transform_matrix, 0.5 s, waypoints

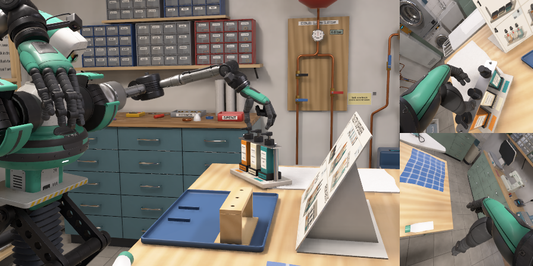R 427 -421 336, 0 0 -100, 91 -43 0, 96, tips 15 -12 123, 21 106 124, 4 106 125, -13 107 122, -28 104 102. L 536 484 194, 0 0 -100, -99 -13 0, 46, tips 15 -16 124, 24 -77 126, 7 -77 126, -9 -40 66, -21 -39 59. Camera 964 -1091 435, -38 91 -16, 93 38 -2
right matrix: 0.425 0.905 0.002 0.427 0.905 -0.425 0.003 -0.421 0.004 0.000 -1.000 0.336; gripper: 0.096; thumb: 0.015 -0.012 0.123; index: 0.021 0.106 0.124; middle: 0.004 0.106 0.125; ring: -0.013 0.107 0.122; little: -0.028 0.104 0.102
left matrix: 0.135 -0.991 -0.002 0.536 -0.991 -0.135 0.000 0.484 0.000 0.002 -1.000 0.194; gripper: 0.046; thumb: 0.015 -0.016 0.124; index: 0.024 -0.077 0.126; middle: 0.007 -0.077 0.126; ring: -0.009 -0.040 0.066; little: -0.021 -0.039 0.059

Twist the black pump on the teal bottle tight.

left matrix: 0.134 -0.991 -0.003 0.535 -0.991 -0.134 0.000 0.483 0.000 0.003 -1.000 0.152; thumb: 0.016 -0.016 0.124; middle: 0.006 -0.077 0.126
